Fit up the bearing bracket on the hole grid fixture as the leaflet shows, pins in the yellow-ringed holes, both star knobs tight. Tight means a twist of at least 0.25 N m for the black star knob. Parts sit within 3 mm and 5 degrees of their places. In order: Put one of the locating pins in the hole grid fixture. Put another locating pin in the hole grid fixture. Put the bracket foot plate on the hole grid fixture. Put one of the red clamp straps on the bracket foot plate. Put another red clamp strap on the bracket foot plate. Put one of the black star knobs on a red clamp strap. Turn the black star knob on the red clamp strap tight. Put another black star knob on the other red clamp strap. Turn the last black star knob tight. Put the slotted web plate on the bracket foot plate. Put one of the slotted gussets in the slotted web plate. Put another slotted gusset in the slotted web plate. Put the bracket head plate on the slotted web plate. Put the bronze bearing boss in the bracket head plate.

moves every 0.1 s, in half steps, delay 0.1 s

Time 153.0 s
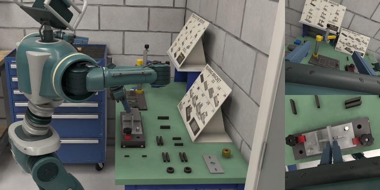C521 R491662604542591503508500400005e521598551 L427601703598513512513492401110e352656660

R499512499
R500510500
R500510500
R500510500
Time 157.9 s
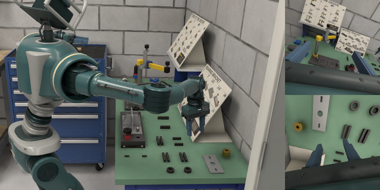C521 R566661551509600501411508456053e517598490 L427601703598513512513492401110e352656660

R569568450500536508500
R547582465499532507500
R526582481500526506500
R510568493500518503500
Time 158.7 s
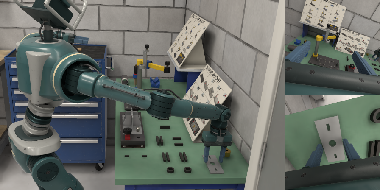C521 R582685539499600500400499491053e521608502 L427601703598513512513492401110e352656660

R500500500
R500504500500500500523
R500510503500500497500
R502516504
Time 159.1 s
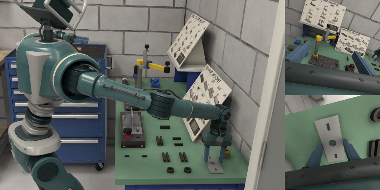C521 R582685539499600500400499491055e521608502 L427601703598513512513492401110e352656660

R500520500
R500518500
hold
hold
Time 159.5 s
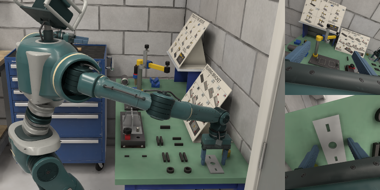C521 R582688539500600500400500491075e521610503 L427601703598513512513492401110e352656660

hold
R499502501500500500460
R499502501500500500460
R500502500499500501460
R500502500499500501460
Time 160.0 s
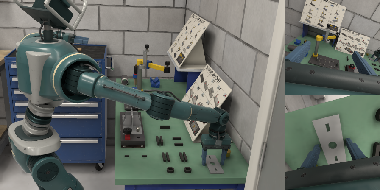C521 R582688539501600500400501492068e521610503 L427601703598513512513492401110e352656660

R500502500500500500490
R500502500500500500490
R500494500501498501490
R500472500
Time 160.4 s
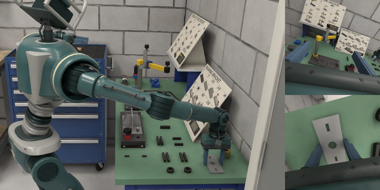C521 R582688539500600500400500492056e521610503 L426601703598513512513492401110e352656660

R499442504500488500500e500468486
R490408510500464500500
R477396522500440500500
R459402541500426500500
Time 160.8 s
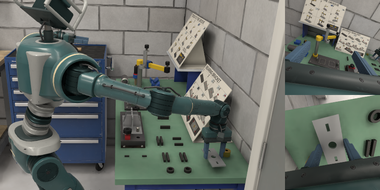C521 R581678540500600500402500479056e521604500 L427601703598513512513492401110e352656660

R441422557501418501500
R431444567501414501500
R427466569501414501500
R426482570500414500500
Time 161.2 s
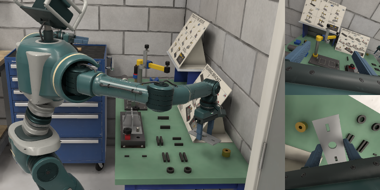C521 R570661551500600500430500428056e520599496 L427601703598513512513492401110e352656660

R426490570500414500500
R427494569500414503500e511494524
R428498567500414503500e511494529
R430498566501416501500e511496532
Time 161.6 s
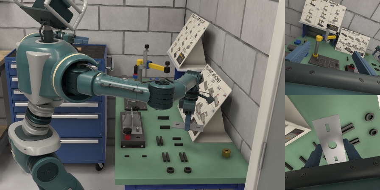C521 R554659566500600500487500401056e521598499 L427601703598513512513492401110e352656660

R428498567501416501500e512498536
R428498567501414501500
R427498569501414501500
R426498570501416501500
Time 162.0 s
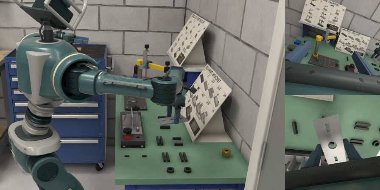C521 R541659578500600500541500409056e523597507 L427601702598513512513492401110e352656660

R423498573501416501500
R420498576503414500500
R417500576501418499500e505498576
R422504572500428500500e501496581
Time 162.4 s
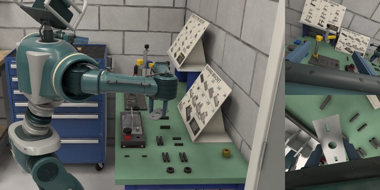C521 R524659593499600500587501452056e525598521 L427601703598513512513492401110e352656660

R433506563501442501500
R451512547501458501500
R468514531500474500500
R485508513500488500500
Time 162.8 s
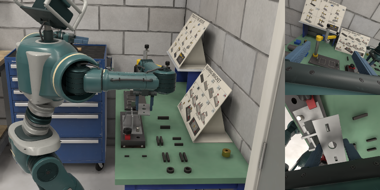C521 R508661608500600500600500502056e525599536 L427601703598513512513492401110e352656660

hold
hold
hold
R474498498
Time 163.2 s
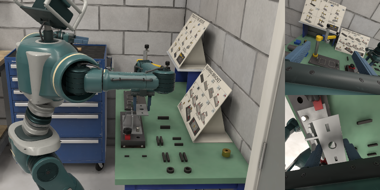C521 R506662610500600500600500508056e525599538 L427601703598513512513492401110e352656660

R449498496
R443502496
R455504496
R474502498500498500500
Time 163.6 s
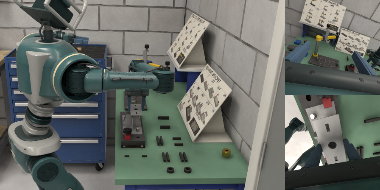C521 R498662610500600500600500508056e524600540 L427601703598513512513492401110e352656660

hold
R500498500500500500500
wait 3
R500500500
R500504500
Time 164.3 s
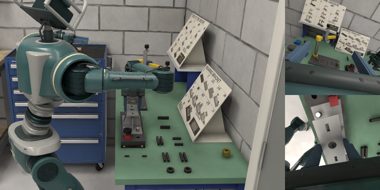C521 R495663609500600500600500508056e524600541 L427601703598513512513492401110e352656660

R500508500
R500510500
R500510500
R500508500501500499500
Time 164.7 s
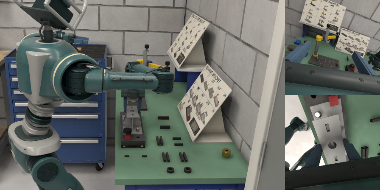C521 R495665609500600500600500508056e524601541 L427601703598513512513492401110e352656660

R500504500
hold
R500504500
hold
R500498500
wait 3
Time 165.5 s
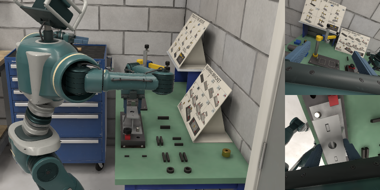C521 R495665609500600501600500508056e524601541 L427601703598513512513492401110e352656660

hold
hold
R500500500500500500512
hold
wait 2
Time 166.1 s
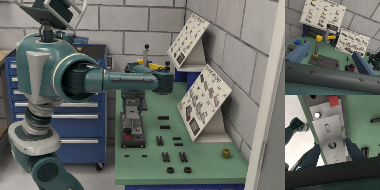C521 R495665609500600501600500508068e524601541 L427601703598513512513492401110e352656660

R500496500
R500476500
R507454496499504499500
R538446480500512494500
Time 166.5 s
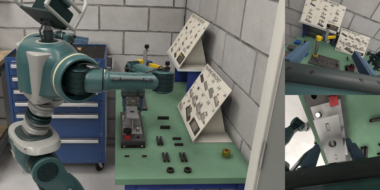C521 R495662609500600501600500508068e524600541 L427601703598513512513492401110e352656660

R572452464503520491500
R599466450505526491500
R607480444505530491500
R611492443505534489500
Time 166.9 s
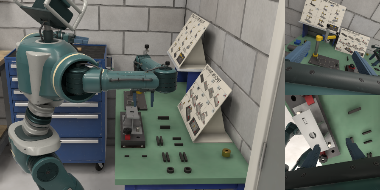C521 R511653601506600503600494492068e526595529 L427601702598513512513492401110e352656660

R611496443507536487500
R611498443510536487500
R611498443510538487500e488496434
R611500443511538488500
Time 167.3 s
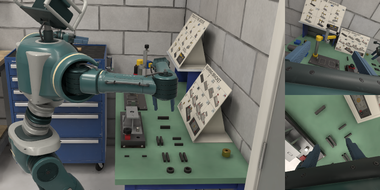C521 R532652590515599505594488469068e525595513 L427601703598513512513492401110e352656660

R613498444512538487500
R613498444514540488500
R611498443514540488500
R611500443515538487500
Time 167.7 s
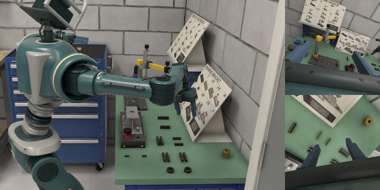C521 R559651577526596509578485439068e522596502 L427601702598513512513492401110e352656660

R610504444517536488500
R610512444518536490500
R606526446518534490500e500510497
R598548452517532491500e500512503
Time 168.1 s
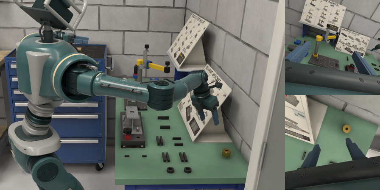C521 R580652566535593512560488421068e520598497 L427601703598513512513492401110e352656660

R584568458517528491500
R560582471515524492500
R535586483513520493500
R514574494508514494500
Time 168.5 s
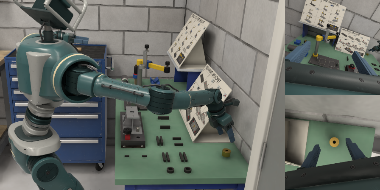C521 R599668557543589515539496408068e521603499 L427601702598513512513492401110e352656660

R504554501506510497500
R500528503
hold
hold
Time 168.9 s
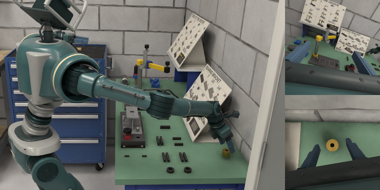C521 R600677556546588515533499406068e521608501 L427601703598513512513492401110e352656660

hold
R502512504500500500490
R503522506503500500500
R502528504
R501526501
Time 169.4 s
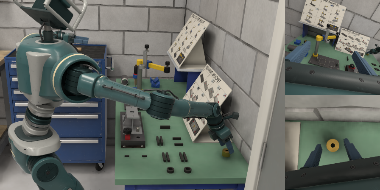C521 R600680557546587516533500406058e521609502 L427601703598513512513492401110e352656660

R499528501
R500524500
R500516500
hold
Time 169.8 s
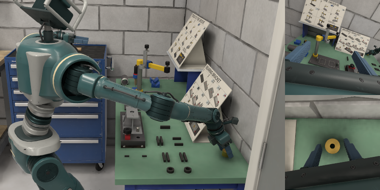C521 R601685557546587516533500406058e521611503 L427601703598513512513492401110e352656660

hold
hold
R500498500500500500460
R500498500500500500460
R500500500500500500460
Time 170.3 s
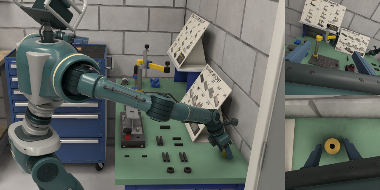C521 R600686557546587516533500406055e521612504 L427601703598513512513492401110e352656660

R500500500500500500460
R500500500500498500463
hold
R500488500500500500500
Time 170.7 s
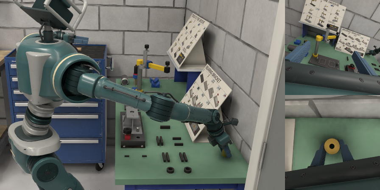C521 R600686557546587516534500406035e521612503 L427601703598513512513492401110e352656660

R500468500
R497438503499496501500
R487412507497486503500
R469400518496478504500
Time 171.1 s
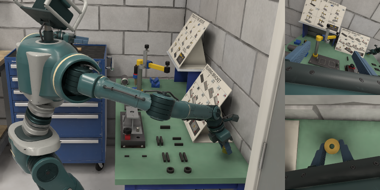C521 R600679557545588516535500406034e521609502 L427601703598513512513492401110e352656660

R446406529495472506500
R423422541495468506500
R405444548496466507500e491474475
R396466553496464507500e492482482
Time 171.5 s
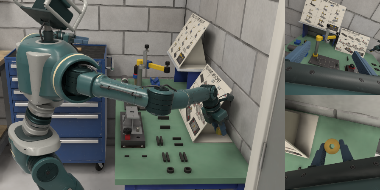C521 R592662562540589521549498413034e519602495 L427601703598513512513492401110e352656660

R390484556497460506500e494490486
R389496557497458506500e495498490
R387500556500458506500e500500500
R386500557500458506500e500502500
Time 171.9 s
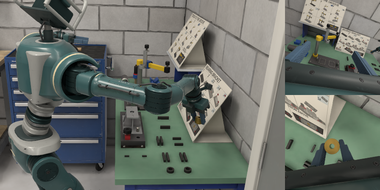C521 R567656574528592529574498433034e518599492 L427601702598513512513492401110e352656660

R386500557502458504500e505502510
R386502557503458503500e506500511
R389502557504460501500
R389500557504460501500
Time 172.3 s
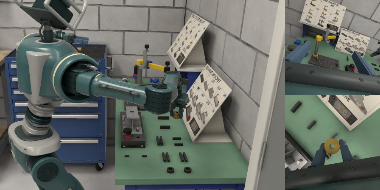C521 R543656586516592536591500458034e518599493 L427601703598513512513492401110e352656660

R390498556506462500500
R388500554507464498500
R388500554508466500500e516504545
R396502553507470501500
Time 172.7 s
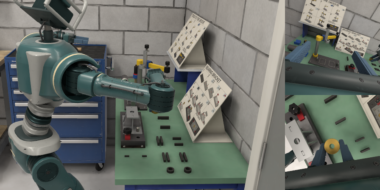C521 R519656598506590543599500485034e521601500 L427601703598513512513492401110e352656660

R407506547506474500500
R423510538507480498500
R444514527504486498500
R465512517503492500500
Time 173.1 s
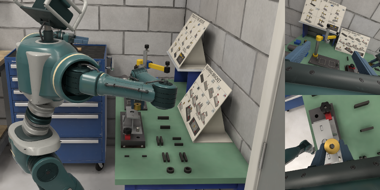C521 R499658608498588547600500505034e524603511 L427601703598513512513492401110e352656660

hold
hold
R501500499
hold
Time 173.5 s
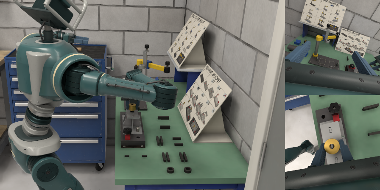C521 R494659610496588548600500508034e524605514 L427601703598513512513492401110e352656660

R501502501
R500506503
R500510503501500499500
R500510500
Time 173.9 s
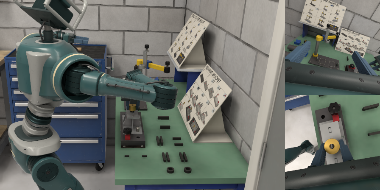C521 R494660610496588548600500508034e524605514 L427601703598513512513492401110e352656660

R500510500
R500510500
R500510500
R500508500
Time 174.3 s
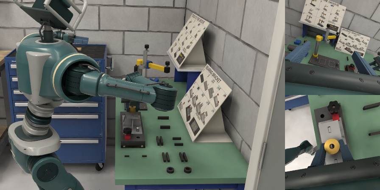C521 R494663610497587548600499508034e524607515 L427601703598513512513492401110e352656660

hold
R500500500
hold
hold
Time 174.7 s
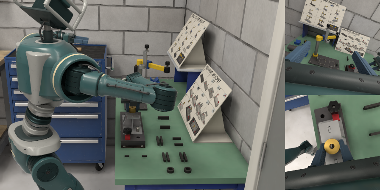C521 R494663610496587549600499508034e524607514 L426601702598513512513492401110e352656660

hold
hold
hold
R500500500500500500540
R500500500500500500540
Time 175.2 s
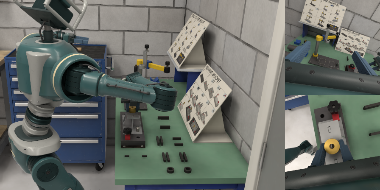C521 R494663610497587548600499508035e524607515 L427601703598513512513492401110e352656660

R500500500500500500540
R500500500500500500532
hold
hold
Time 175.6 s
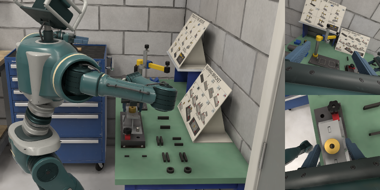C521 R494663610497587548600499508070e524607515 L427601703598513512513492401110e352656660

hold
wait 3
R500490500
R500474500
R499454499
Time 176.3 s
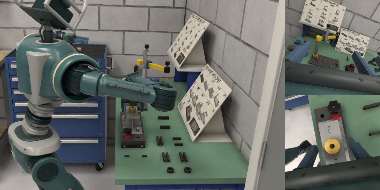C521 R494662610497587548600499508080e524607515 L427601703598513512513492401110e352656660

R497438494
R493430487
R487434476
R484448471
